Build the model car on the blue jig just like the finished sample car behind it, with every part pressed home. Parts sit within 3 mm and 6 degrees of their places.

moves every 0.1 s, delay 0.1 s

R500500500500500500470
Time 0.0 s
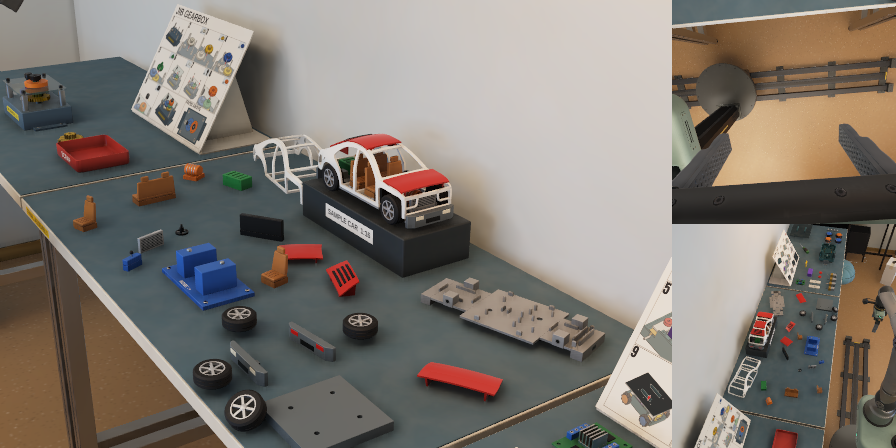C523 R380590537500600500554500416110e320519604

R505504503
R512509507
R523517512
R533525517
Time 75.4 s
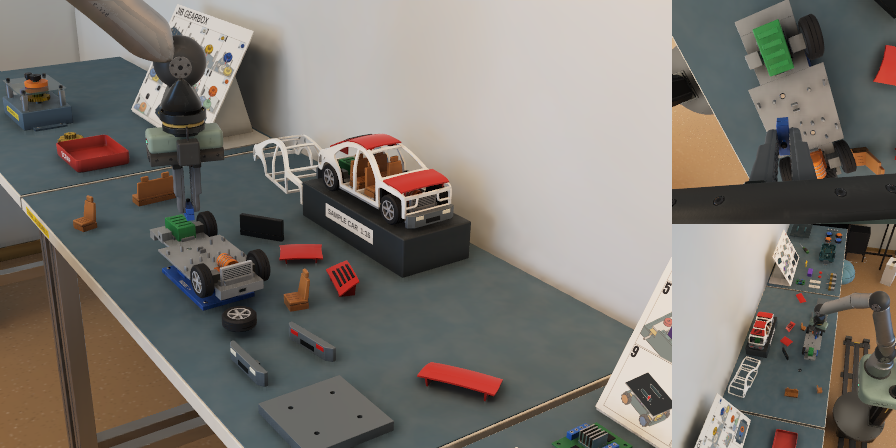C523 R447638578499600500593501536011e377525565

R512525494500489499500
R504518498
R500509500500499500500
R499503500
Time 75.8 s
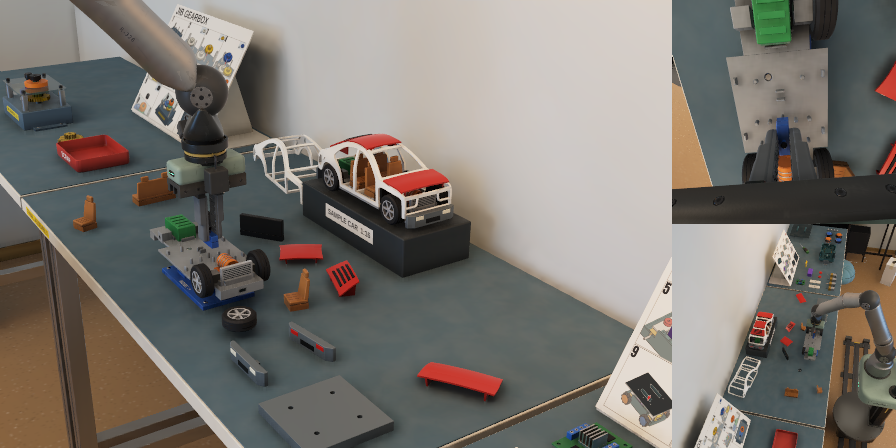C523 R454648574500600499584500554011e387529566

hold
hold
R500504500
R500508500
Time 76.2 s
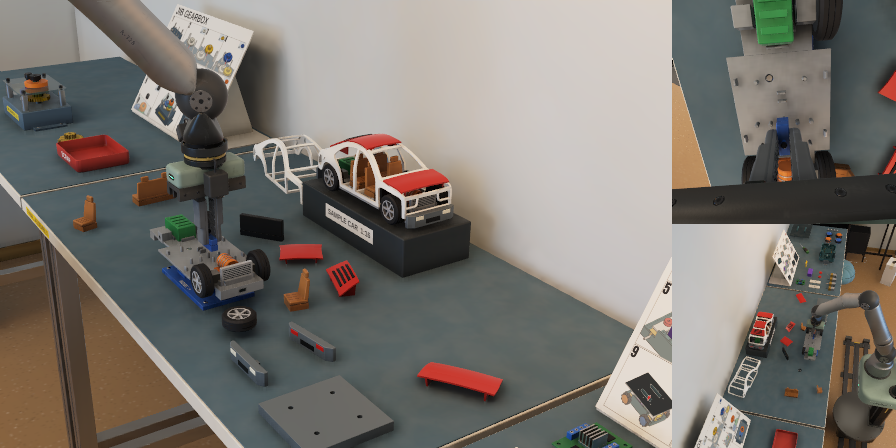C523 R454649574500600499584500554011e388530566

R500509500
R500509500
R500509500
R499508500
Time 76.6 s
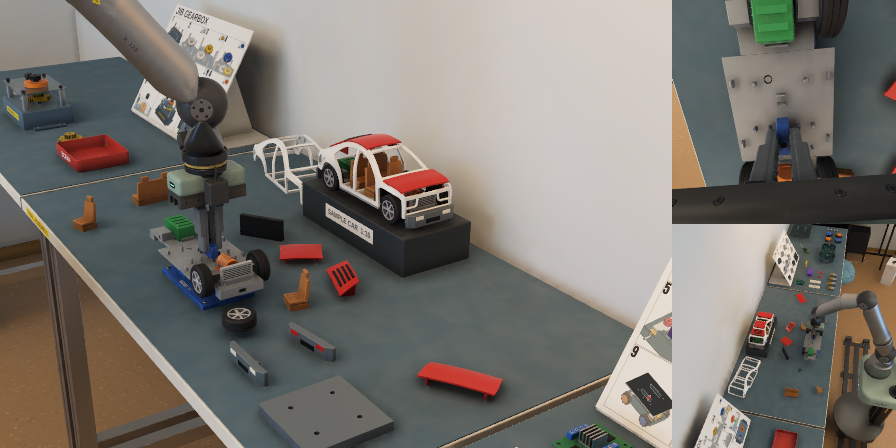C523 R454652574500600499584500554011e389531567

R499504500
hold
R500501500
R500500500
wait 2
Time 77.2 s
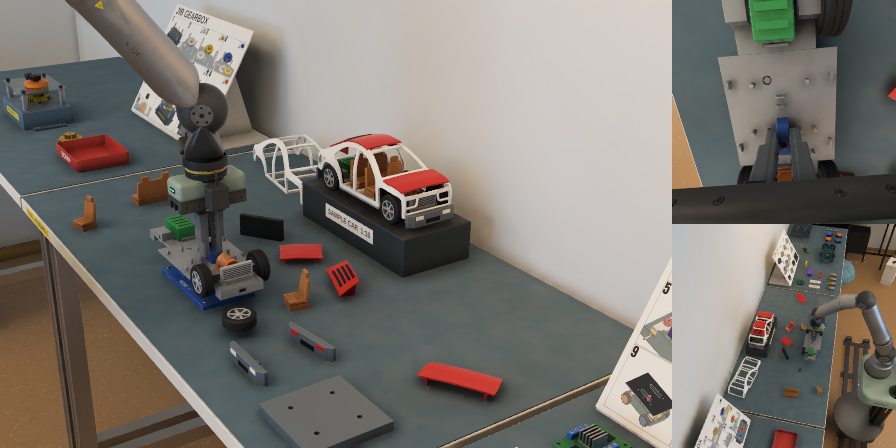C523 R454654574500600499584500554011e390531567

R500500500500501500510
R500500500500501500506
hold
hold
R500495500
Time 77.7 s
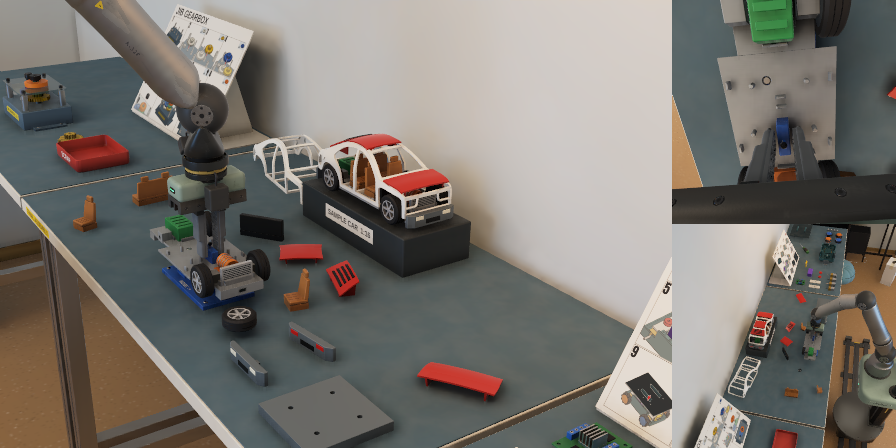C523 R454654574500600499584500554017e390531567

R500485500
R497476502500501500500
R493471507500503500500
R485474516500509500529
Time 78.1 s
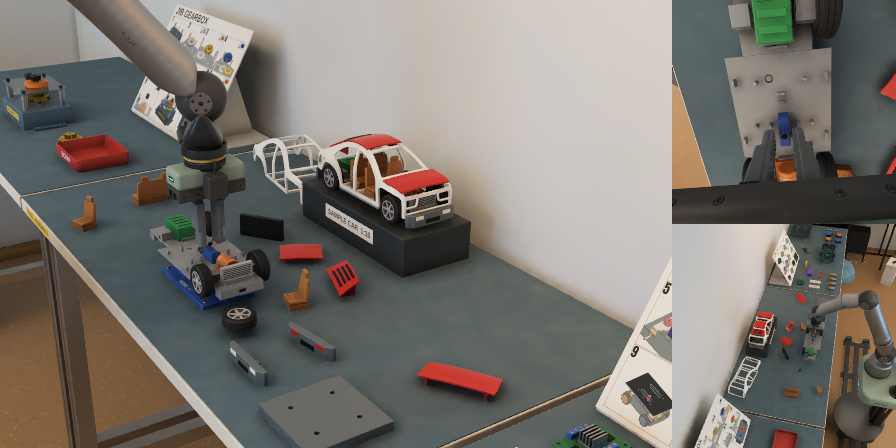C523 R453648574500600500585500553017e386529566

R474484527500516500500
R465496536500520501500
R461505541500523501500
R460509542500524500500
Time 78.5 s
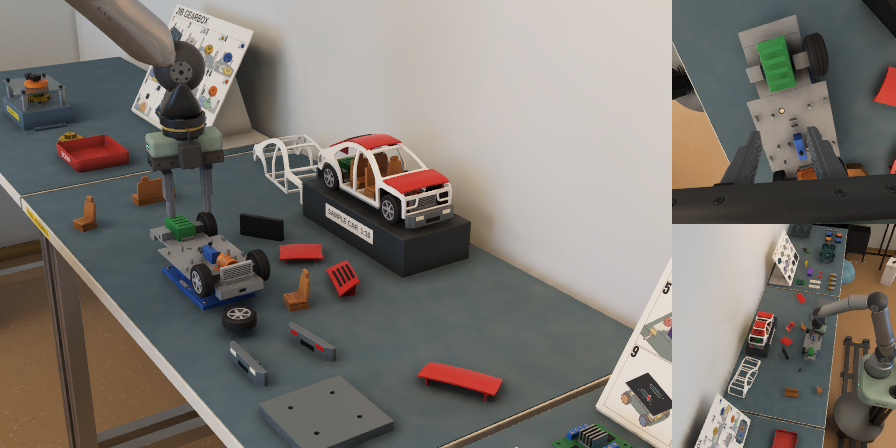C523 R440641588500600500596500529046e373524568

R459510542500524500500
R459510542500524500500
R460511542500525500500
R460510542501525500500
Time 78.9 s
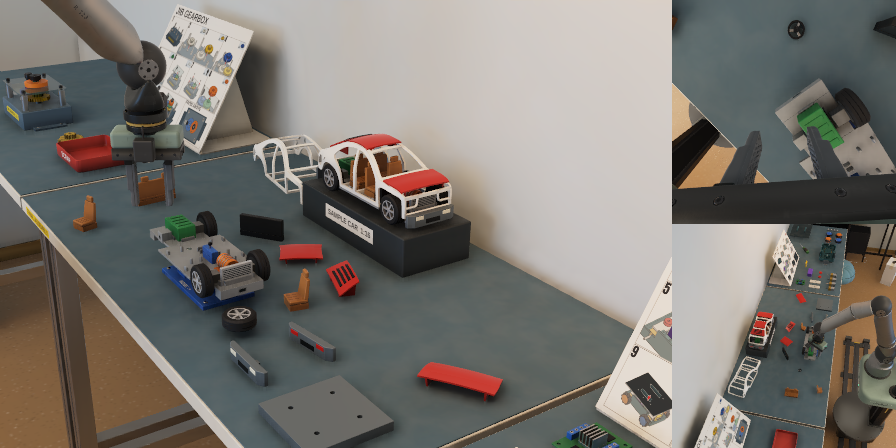C523 R424645604500600499600500497046e368523572

R459510542501524500500e486503519
R460510541500524500500
R460511541500524501500
R464509537501522501500
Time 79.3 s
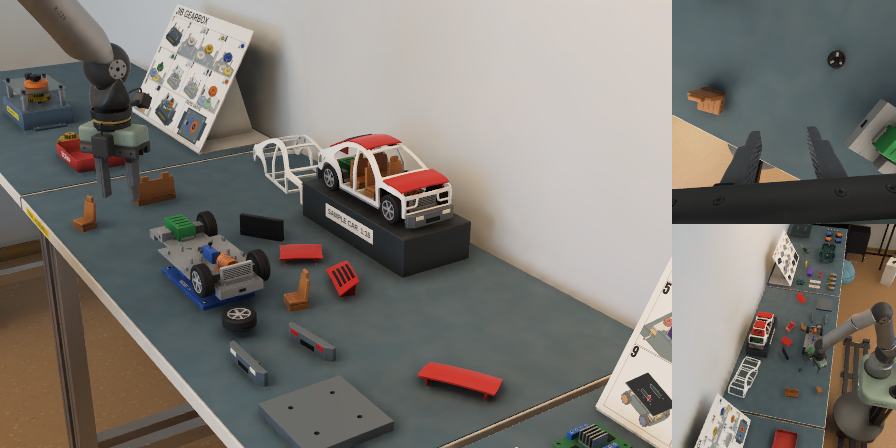C523 R404650625500600499590499457046e361525583

R469507532501518500500
R477506524501514500500
R485504516500510500500
R491502509500505500500
